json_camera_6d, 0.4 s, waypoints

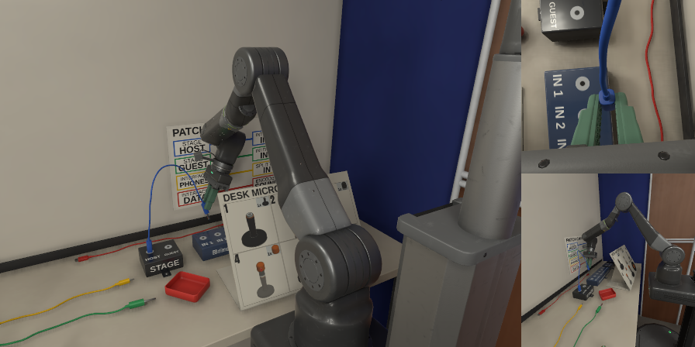R -175 101 1150, -38 92 13, -48 -31 82, 14. Base. Camera 631, 1 -94 -34
{"arm": {"position": [-0.175, 0.101, 1.150], "rotation": [-0.793, -0.249, -0.556, -0.479, -0.310, 0.821], "gripper": 0.014}, "base": [0.000, 0.000, 0.000]}

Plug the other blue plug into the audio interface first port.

{"arm": {"position": [-0.179, 0.112, 1.123], "rotation": [-0.687, -0.451, -0.570, -0.477, -0.312, 0.822], "gripper": 0.000}, "base": [0.000, 0.000, 0.000]}
